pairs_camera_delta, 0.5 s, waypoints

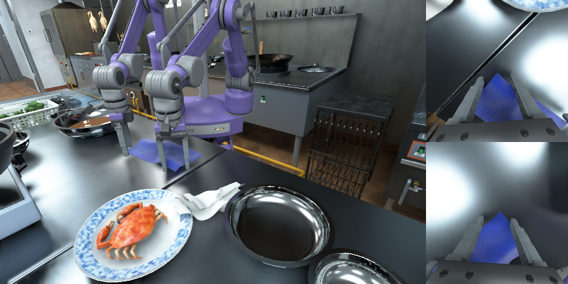R -296 21 780, 5 89 46, -16 -45 88, 55. L -109 70 666, 4 89 46, -99 11 -12, 55. Camera 1181, -5 -89 -46

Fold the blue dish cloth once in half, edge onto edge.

R: position x=+1 y=+5 z=+4 rotation rx=+0.0 ry=+0.5 rz=+0.3 grip=-7 | L: position x=+1 y=+6 z=+3 rotation rx=+0.0 ry=+0.4 rz=+0.2 grip=-6
